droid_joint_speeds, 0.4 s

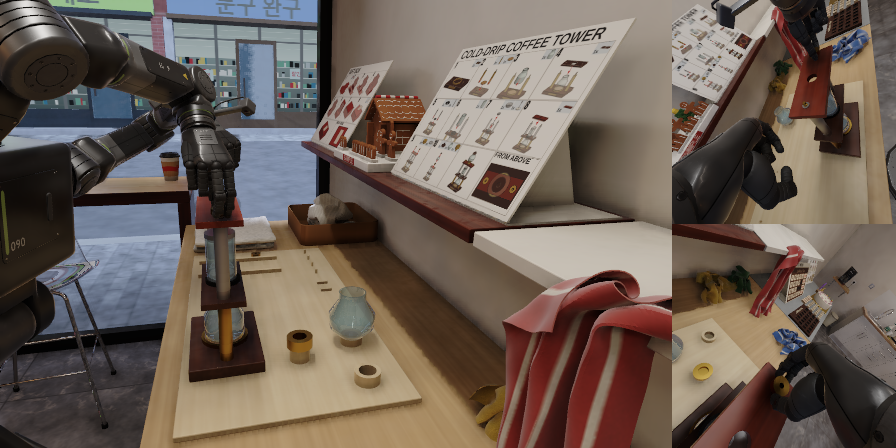R joints 139 2 -108 90 109 -106 134, 435 -14 1092, 0 0 -100, 50 -87 0, 22, tips 16 27 124, 24 64 126, 6 64 125, -10 43 56, -22 41 51. L joints 145 77 -106 126 108 -74 18, 362 253 1094, 0 0 -100, -82 57 0, 11, tips 17 -28 107, 17 -65 108, 7 -43 74, -10 -40 66, -22 -39 59. Torso joints 236. Base. Camera 642 -770 1281, 0 96 -27, 100 1 2

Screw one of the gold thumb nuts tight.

[0.03, 0.23, 0.10, 0.36, -0.31, 0.32, -0.54, 0.74, -0.014, -0.035, 0.008, 0.004, 0.022, 0.005, 0.001, 0.019, 0.005, 0.003, -0.001, 0.000, 0.000, 0.000, 0.000, 0.01, 0.00, 0.01, 0.00, 0.01, -0.01, 0.00, 0.88, 0.000, 0.000, 0.000, 0.000, 0.000, 0.000, 0.000, 0.000, 0.000, 0.000, 0.000, 0.000, 0.000, 0.000, 0.000, -0.002, 0.000, 0.000, 0.000]
